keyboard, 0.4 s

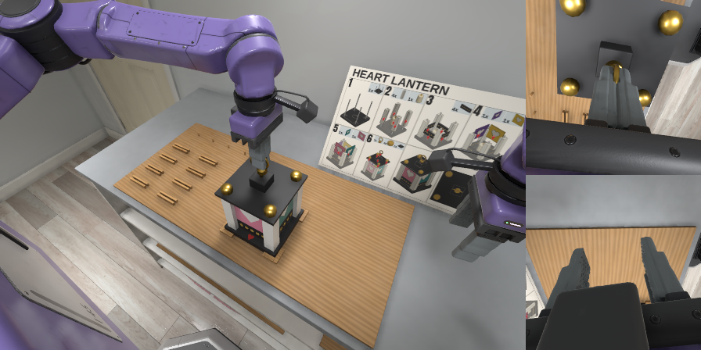R 312 389 214, 0 100 0, -39 0 -92, 56. L -22 350 371, 0 100 0, -55 0 -84, 4. Base. Camera 580, -4 73 69, 100 5 0

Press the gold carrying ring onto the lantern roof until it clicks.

L> f10 x4
